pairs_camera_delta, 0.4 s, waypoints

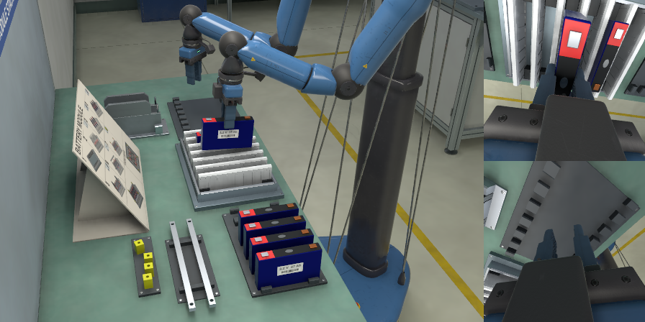R -168 -289 1930, 0 85 53, 53 -45 72, 28. L -40 -113 1555, -7 86 51, -25 -51 82, 26. Base. Camera 895, 0 -85 -53

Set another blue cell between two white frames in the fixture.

R: position x=+1 y=+0 z=+0 | L: position x=+1 y=+23 z=+15 rotation rx=+0.0 ry=+0.0 rz=+0.1 grip=-11 | base forward=+0 left=+0 turn_left=+0.0
